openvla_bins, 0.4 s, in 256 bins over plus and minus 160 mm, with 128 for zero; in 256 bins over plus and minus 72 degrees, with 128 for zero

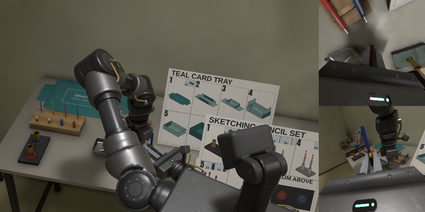R -37 137 1419, -72 -50 49, 69 -42 59, 10. L -86 154 1619, -8 76 64, 71 50 -50, 13. Base. Camera 1950, 9 -76 -65

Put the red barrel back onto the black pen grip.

128 128 128 128 128 128 15 131 104 108 128 128 129 25 128 128 128
